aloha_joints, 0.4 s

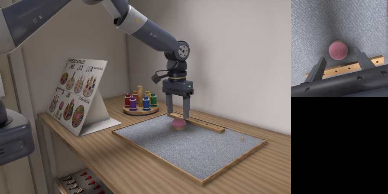R joints 19 68 53 0 59 -10, 628 -197 67, 0 0 -100, 16 99 0, 70. Torso joints 589. Base. Camera -20 -650 333, 70 67 -25, 68 -73 -5
[0.333, 1.187, 0.919, 0.001, 1.033, -0.177, 0.64, 0.589, 0.000, 0.000, 0.000]

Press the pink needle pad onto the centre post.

[0.342, 1.261, 0.901, 0.001, 0.979, -0.177, 0.64, 0.589, 0.000, 0.000, 0.000]
